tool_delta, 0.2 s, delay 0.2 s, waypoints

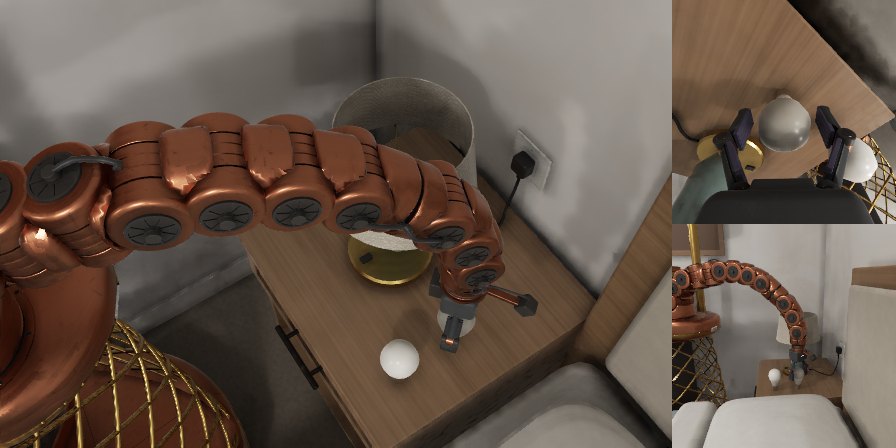R 137 1063 480, 0 100 0, -32 0 -95, 80. Camera 1129, -4 85 53, 100 5 0

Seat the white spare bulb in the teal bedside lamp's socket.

R497503458
